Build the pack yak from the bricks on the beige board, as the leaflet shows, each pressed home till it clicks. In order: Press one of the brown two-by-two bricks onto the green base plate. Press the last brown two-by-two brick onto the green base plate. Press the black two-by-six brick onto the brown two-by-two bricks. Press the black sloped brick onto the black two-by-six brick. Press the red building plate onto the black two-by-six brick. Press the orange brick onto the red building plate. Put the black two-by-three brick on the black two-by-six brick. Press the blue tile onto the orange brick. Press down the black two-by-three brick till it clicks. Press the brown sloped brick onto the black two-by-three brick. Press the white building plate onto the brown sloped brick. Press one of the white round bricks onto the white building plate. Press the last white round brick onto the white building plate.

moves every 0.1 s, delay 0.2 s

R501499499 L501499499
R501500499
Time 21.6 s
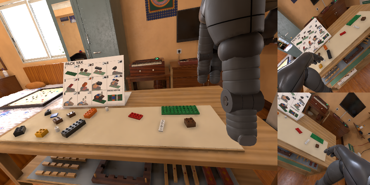C523 R520516279500600500530500595096t515488623i521606624m504606625r487607622l472604602e581503239 L402517291500600500470500405096t515512623i521394624m504394625r487393622l472396602e364535241 E519501

hold
Re501497500 L501500499e498500500
Re502494499 Le497500500
R501499499e503492498 Le496499500
R501501499e504493498 Le496499500
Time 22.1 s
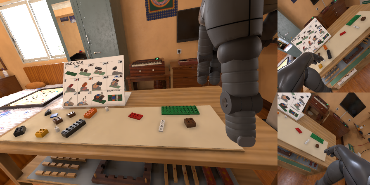C523 R520517280500600499530501595096t515488623i521606624m504606625r487607622l472604602e581503239 L402518292500600500470500405096t515512623i521394624m504394625r487393622l472396602e364535241 E519501

Re504491498 Le496499500
Re504490497 Le496499500
Re504488496 Le496499500
Re504487495 Le496499500
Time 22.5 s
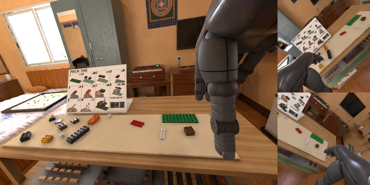C521 R522525285500600500531500595096t515488623i521606624m504606625r487607622l472604602e584508243 L404526297500600500469500405096t515512623i521394624m504394625r487393622l472396602e364543247 E519501

R501500499e504486495 Le497500501
Re504486495 L501500499e498501501
Re503485495 Le499502502
Re503484494 Le500502502
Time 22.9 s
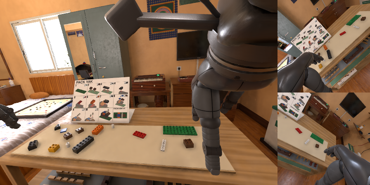C518 R524537292500600500532500595096t515488623i521606624m504606625r487607622l472604602e588515247 L407538305500600500468500405096t515512623i521394624m504394625r487393622l472396602e365554255 E519501

Re503485494 Le502502502
Re502485495 Le503502501
Re501485495 Le504502500
Re501484494 Le504502498
